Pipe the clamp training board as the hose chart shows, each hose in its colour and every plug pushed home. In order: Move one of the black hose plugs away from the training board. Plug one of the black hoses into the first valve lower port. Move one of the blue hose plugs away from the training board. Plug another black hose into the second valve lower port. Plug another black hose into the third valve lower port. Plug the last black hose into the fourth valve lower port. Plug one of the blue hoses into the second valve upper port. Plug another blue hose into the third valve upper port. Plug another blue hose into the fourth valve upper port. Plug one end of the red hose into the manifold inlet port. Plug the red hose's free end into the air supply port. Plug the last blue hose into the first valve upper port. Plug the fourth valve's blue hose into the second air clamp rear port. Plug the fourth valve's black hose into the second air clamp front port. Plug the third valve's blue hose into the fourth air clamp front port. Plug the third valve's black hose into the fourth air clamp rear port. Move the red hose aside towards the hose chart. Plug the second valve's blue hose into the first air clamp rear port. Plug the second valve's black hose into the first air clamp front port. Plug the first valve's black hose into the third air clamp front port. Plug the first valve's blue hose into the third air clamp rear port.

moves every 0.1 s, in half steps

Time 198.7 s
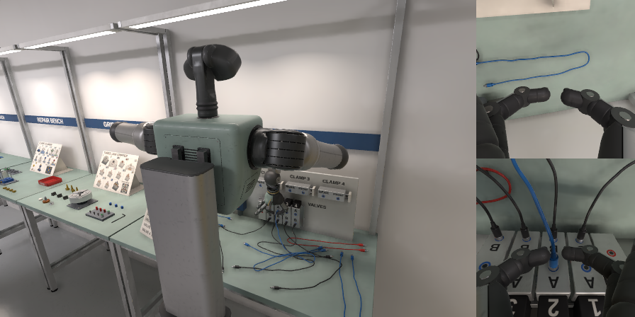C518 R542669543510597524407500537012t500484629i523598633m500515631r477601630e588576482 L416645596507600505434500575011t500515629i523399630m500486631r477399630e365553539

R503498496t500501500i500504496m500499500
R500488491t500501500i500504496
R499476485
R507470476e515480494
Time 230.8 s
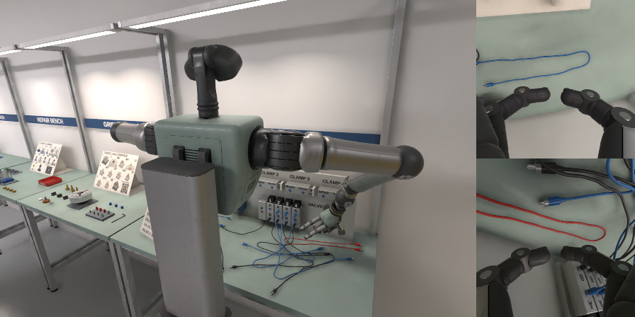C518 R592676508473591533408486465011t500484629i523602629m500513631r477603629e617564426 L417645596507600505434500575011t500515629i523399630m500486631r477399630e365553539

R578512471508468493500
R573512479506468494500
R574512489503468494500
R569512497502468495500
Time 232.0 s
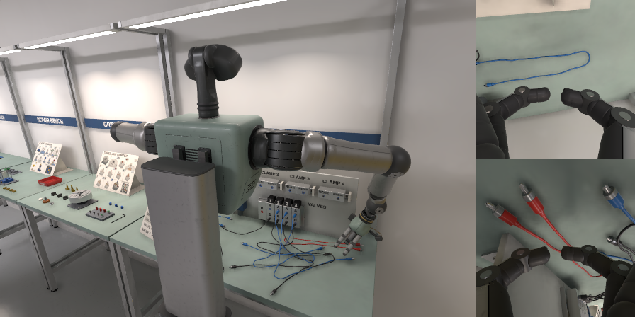C518 R620686504467591525431495428011t500484629i523602629m500513631r477603629e615567437 L417645596507600505434500575011t500515629i523399630m500486631r477399630e365553539

hold
hold
hold
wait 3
R499508498
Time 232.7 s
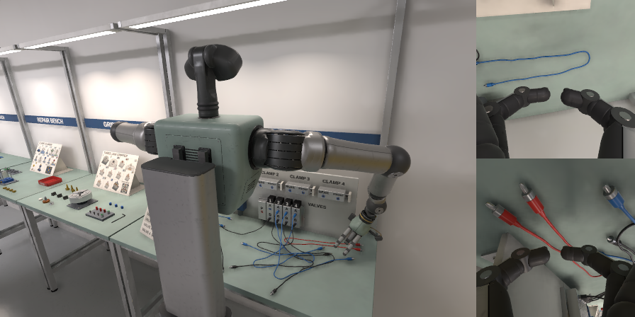C518 R620686504467591525431495428011t500484629i523602629m500513631r477603629e615567437 L417645596507600505434500575011t500515629i523399630m500486631r477399630e365553539

R501520497
R503528496
R501528497
R501526497
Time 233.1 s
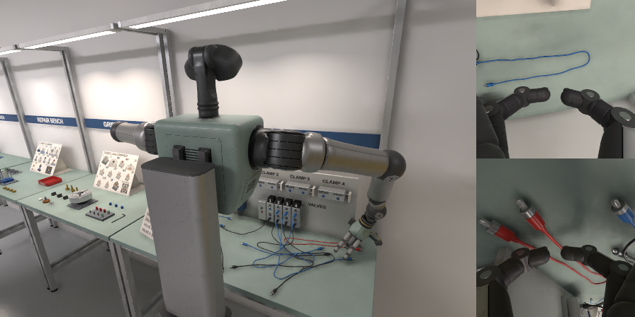C518 R620692504467591524431494428011t500484629i523602629m500513631r477603629e614571440 L417645596507600505434500575011t500515629i523399630m500486631r477399630e365553539

R499518498
R498514496
R501510497
hold
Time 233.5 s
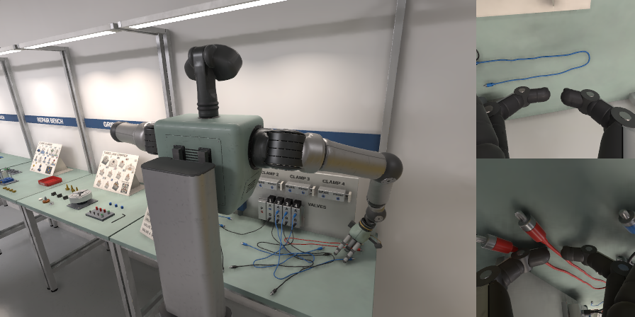C518 R621695504467591525431495428011t500484629i523602629m500513631r477603629e613574441 L417645596507600505434500575011t500515629i523399630m500486631r477399630e365553539

R499502498
Rt500502500m500498500
Rt500505500m500495500
Rm500495500
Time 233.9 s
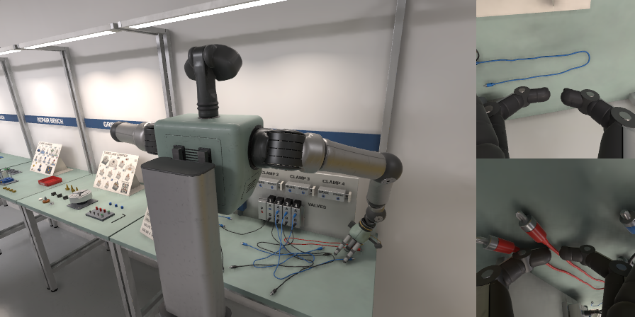C518 R621695504468591525431495428006t500487629i523603629m500511631r477603629e613574441 L417645596507600505434500575011t500515629i523399630m500486631r477399630e365553539

Rt500504500m500495500
Rt500504500m500495500
Rt500504500m500495500
Rt500504500m500494499
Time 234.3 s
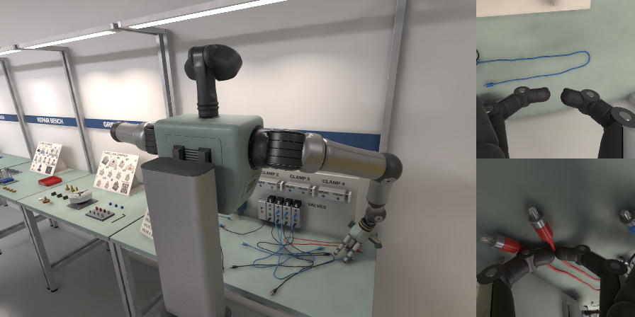C518 R621695504468591525431495428000t500490629i523603629m500507632r477603629e613574441 L417645596507600505434500575011t500515629i523399630m500486631r477399630e365553539

R498500496t500504500m500494499
Rt500500499m500497498
Rt500505496i500497503m500490493r500497503
Rt500510493i500494505m500483488r500494505
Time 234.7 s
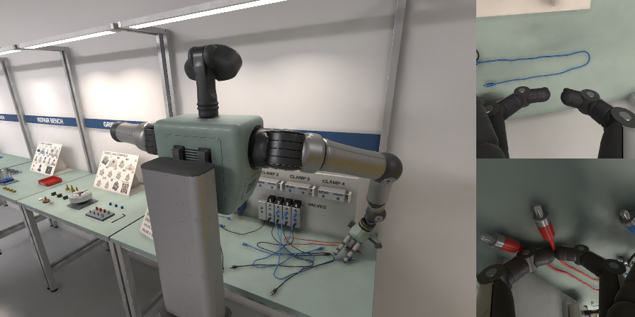C518 R621695504468591525431495428000t500490629i523602629m500506632r477602629e613574441 L417645596507600505434500575011t500515629i523399630m500486631r477399630e365553539

Rt500513491i500494505m500479484r500494505
Ri500494505r500494505
Ri500494505m500480485r500494505
Ri500494505r500493505
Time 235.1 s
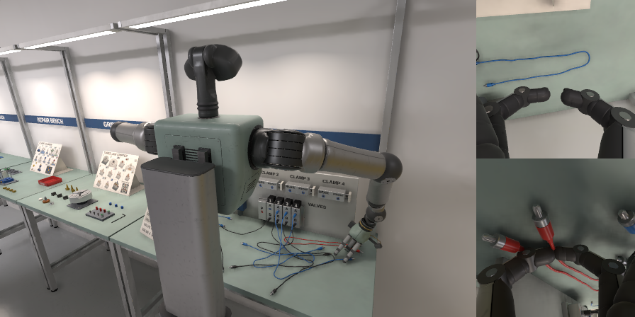C518 R620695504467591524431494428000t500490629i523600631m500505631r477594636e613574441 L417645596507600505434500575011t500515629i523399630m500486631r477399630e365553539

Ri500494505r500493505
Ri500494505
Rr500495503
Ri500493506
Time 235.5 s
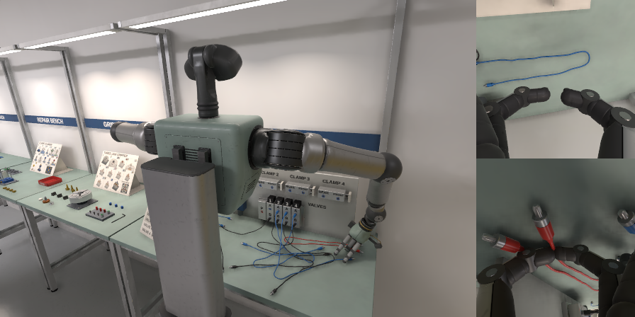C518 R620695504467591524431494428000t500490629i523600632m500505631r477587641e612574441 L417645596507600505434500575011t500515629i523399630m500486631r477399630e365553539

Ri500492506
Ri500491507r500497502
Ri500490507r500497502
Ri500491507
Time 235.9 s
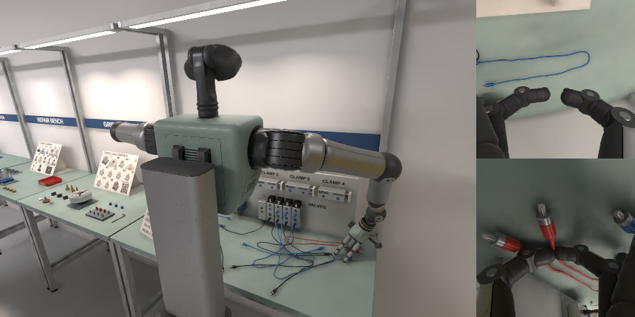C518 R620695503467591523431493428000t500490629i523597634m500505631r477584643e612574442 L417645596507600505434500575011t500515629i523399630m500486631r477399630e365553539

Rr500500499
Rr500501499
Rr500500499
Rr500497502
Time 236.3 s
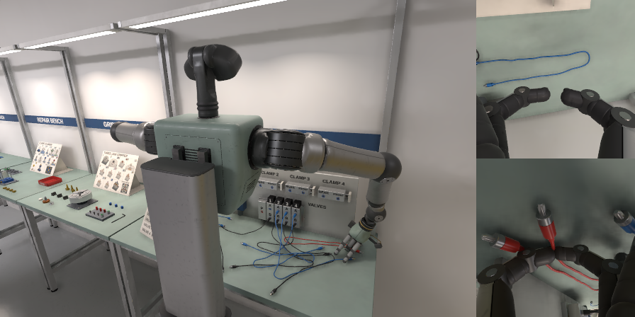C518 R620695504467591523431493428000t500490629i523597634m500505631r477583643e612574442 L417645596507600505434500575011t500515629i523399630m500486631r477399630e365553540

Rr500496502
Rr500496502
Rr500498500
Rr500499500
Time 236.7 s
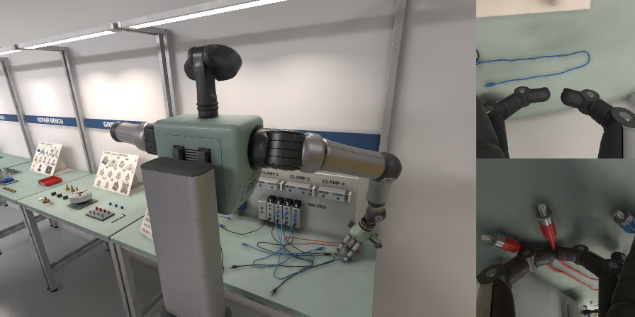C518 R620695504467591523431493428000t500491629i523597634m500505631r477579645e612574442 L417645596507600505434500575011t500515629i523399630m500486631r477399630e365553540

Rr500498500
hold
hold
hold
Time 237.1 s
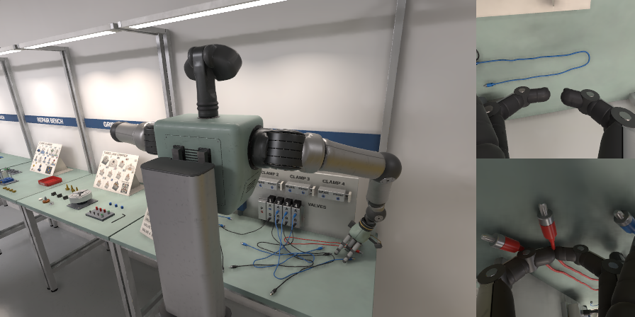C518 R620695504467591523431493428000t500491629i523597634m500505631r477577645e612574442 L417645596507600505434500575011t500515629i523399630m500486631r477399630e365553540

hold
hold
hold
hold
